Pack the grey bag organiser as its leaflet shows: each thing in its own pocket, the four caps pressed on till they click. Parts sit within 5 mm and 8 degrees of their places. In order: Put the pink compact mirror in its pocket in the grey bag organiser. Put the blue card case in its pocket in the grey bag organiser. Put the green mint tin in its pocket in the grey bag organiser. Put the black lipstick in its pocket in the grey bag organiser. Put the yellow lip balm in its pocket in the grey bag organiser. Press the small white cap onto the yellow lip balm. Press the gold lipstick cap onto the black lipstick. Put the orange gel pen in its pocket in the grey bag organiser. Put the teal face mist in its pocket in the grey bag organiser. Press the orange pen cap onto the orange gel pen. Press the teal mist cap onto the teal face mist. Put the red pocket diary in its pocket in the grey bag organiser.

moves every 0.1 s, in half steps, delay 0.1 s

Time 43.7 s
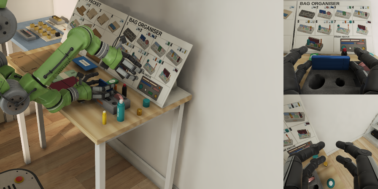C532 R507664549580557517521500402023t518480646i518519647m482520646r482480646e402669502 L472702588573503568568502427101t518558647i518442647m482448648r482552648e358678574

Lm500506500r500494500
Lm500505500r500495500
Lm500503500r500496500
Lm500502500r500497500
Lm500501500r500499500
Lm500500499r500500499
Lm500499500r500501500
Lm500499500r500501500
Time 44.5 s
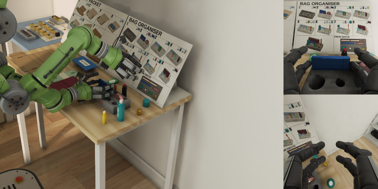C532 R507664549580557517521500402023t518480646i518519647m482520646r482480646e402669502 L472702588573503568568502427101t518558647i518442647m482447647r482553647e358678574

Lm500498500r500502500
Lm500496500r500504500
hold
Lr500503500
hold
L497496499
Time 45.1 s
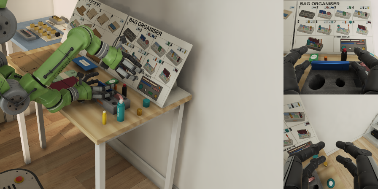C532 R507664549580557517521500402023t518480646i518519647m482520646r482480646e402669502 L472702588573503568568502427101t518558647i518442647m482442647r482558647e358678574

L497484499
L497466499t500498500
L500462504493498505500t500492500i500506500m500505500r500495500
L502472510484496513500t500488500i500511500m500511500r500489500
L505482517477496518500t500490500i500511500m500511500r500489500
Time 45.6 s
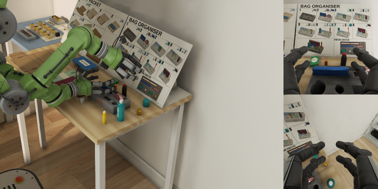C532 R507664549580557517521500402023t518480646i518519647m482520646r482480646e402669502 L472697589573507568568501427093t518553647i518444647m482445647r482555647e357677575

L506486524475496522500t500494500i500511500m500511500r500489500
L508488529473494523500t500497500i500511500m500511500r500489500
L509492531472494525500t500497500i500511500m500511500r500489500
L510494533472494525500t500494500i500512500m500512500r500488500
L509496535471496523500t500493500i500506500m500505500r500494500
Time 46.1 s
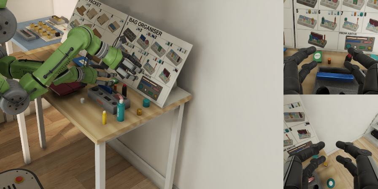C532 R507664549580557517521500402023t518480646i518519647m482520646r482480646e402669502 L474695595565538566572499430066t518544647i518462647m482462647r482538647e359673576

L509498537471496523500t500490500i500505500m500506500r500494500
L510500539471496523500t500498500i500504499m500504499r500496499
L510502539472494525500t500491498i500517496m500517496r500483496
L508504540472494525500t500497500i500502500m500502500r500498500
L510504539473496524500t500495500
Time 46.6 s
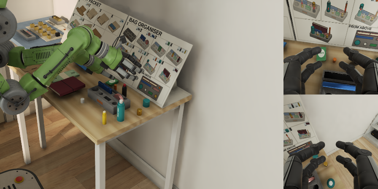C532 R507664549580557517521500402023t518480646i518519647m482520646r482480646e402669502 L477697605551566555575498434041t518532646i518476645m482476645r482524645e368667578

L510506539473496523500
L509510537471494523500
L508510538472494525500
L507512536472496525500r500501500
L509512535473496523500
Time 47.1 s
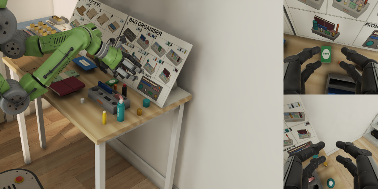C532 R507664549580557517521500402023t518480646i518519647m482520646r482480646e402669502 L479700615532587538578498438043t518530646i518470647m482471647r482529647e382659583

L507516532473494523500
L508516529471494523500
L505516522476496521500
L502514514482498514500
L498510505491498508500
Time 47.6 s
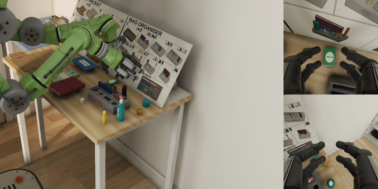C532 R507664549580557517521500402023t518480646i518519647m482520646r482480646e402669502 L481705621512598517581501441043t518530646i518470647m482471647r482530647e397648593

hold
L497498499
hold
L498500501
L499512503499506498500
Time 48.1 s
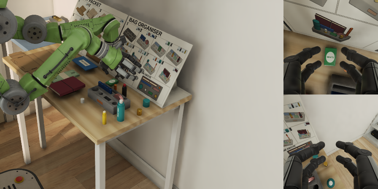C532 R507664549580557517521500402023t518480646i518519647m482520646r482480646e402669501 L481706622509598515581501442043t518530646i518470647m482471647r482530647e400646594

L501528506497512499500
L500538504497510499500
L501536502
L498530501
L498522501t500499500i500501500m500501500r500499500
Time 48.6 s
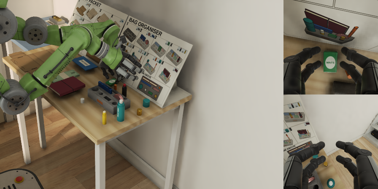C532 R507664549580557517521500402023t518480646i518519647m482520646r482480646e402669502 L482714622511599513578500437043t518530646i518470647m482471647r482530647e400648595

L497512499t500494500i500507500m500505500r500493500
L497506499t500489500i500511500r500489500
L497502499t500495500i500505500m500505500r500495500
Lt500495500i500506500m500505500r500498500
Lt500499499i500504498m500506498r500495498
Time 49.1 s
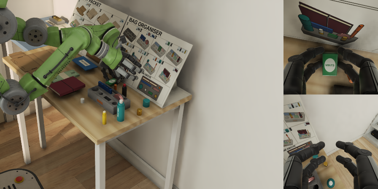C532 R507664549580557517521500402023t518480646i518519647m482520646r482480646e402669501 L482716622511599513578500437027t518521646i518478647m482474647r482524647e400649595

Lt500495498i500508497m500511497r500489497
Lt500496498i500507497m500511497r500488496
Lr500489497
hold
hold
L487500501
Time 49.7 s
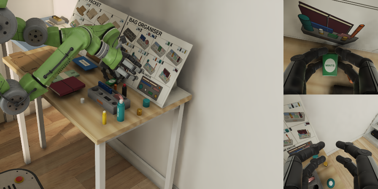C532 R507664549580557517521500402023t518480646i518519647m482520646r482480646e402669502 L482716622511599513578500437013t518516644i518487644m482475646r482523646e400649595

L476500504
L466500506
L462500508
L462500508
L464500507
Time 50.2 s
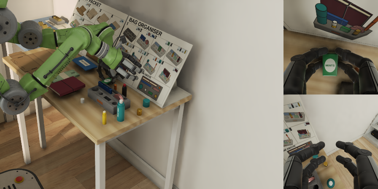C532 R507664549580557517521500402023t518480646i518519647m482520646r482480646e402669501 L475716624511599513578499437013t518516644i518487644m482475646r482523647e394653595

L474498505t500502501i500498501m500508498r500492498
L487496501t500508501i500491502m500501499r500499499
Lt500513502i500484503m500496500r500506500
Lt500512501i500485502m500494500r500507500
Lt500507501r500507500
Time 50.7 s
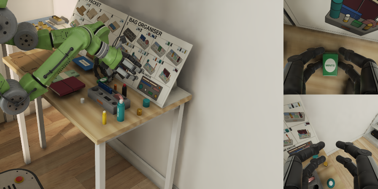C532 R507664549580557517521500402023t518480646i518519647m482520646r482480646e402669502 L471716624511599513578499437034t518526646i518476646m482473646r482526646e390655594

Lr500504500
L498496501m500499500
R507492495500506500500 L498484501
R520484485500516500500 L498466501
R532480469500526500500 L505456507495500504500
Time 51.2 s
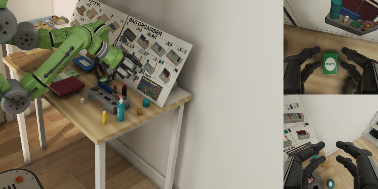C532 R508663549581557515518500402023t518480646i518519647m482520646r482480646e403669502 L471714624511599513578499437045t518531647i518470646m482469646r482531647e390654595

R539478455500534500500 L512456517486500513500
R544480440500538500500 L516468522481500517500
R545482428500540500500 L512488519484500513500
R544484414500540500500 L507498510491500508500
R542484406500538500500
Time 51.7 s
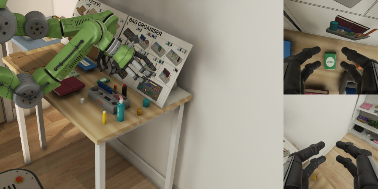C532 R519659533581557489487500401023t518480646i518519647m482520646r482480646e412666507 L474707628501600501578500437045t518531647i518470646m482469646r482531647e400644601

R543486401499534498500
R544490399499530498500
R541494398500526500500
R541496398498524501500
R538496397498520501500
